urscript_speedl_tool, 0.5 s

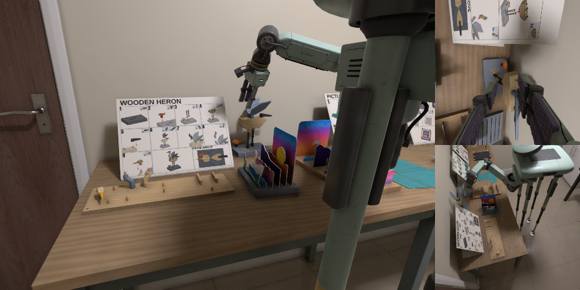R 119 110 920, -17 86 47, -29 -50 81, 34. Base. Camera 364, 0 31 95, 100 -1 0

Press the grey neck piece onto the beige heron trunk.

speedl(in_tool([0.217, -0.067, 0.012, 0.27, -0.01, 0.03]), a=5)
rq_move(183)
set_base([0.000, 0.000, 0.000])
